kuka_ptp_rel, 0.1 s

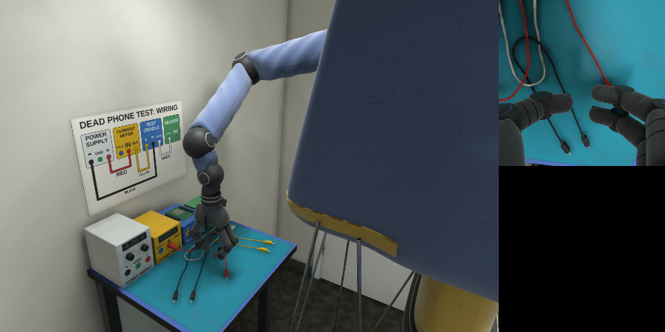R joints 81 16 -120 118 -64 -23 1, 481 15 62, 0 1 -100, -99 -15 0, 20, tips 0 -22 159, 15 21 160, -15 20 160. Torso joints 916. Camera -67 614 660, 53 -77 -35, -82 -57 1

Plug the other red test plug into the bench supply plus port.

PTP_REL {A1 0.10, A2 -0.22, A3 -0.70, A4 0.55, A5 0.38, A6 -0.63, A7 -3.29}
GRIP(20.2)
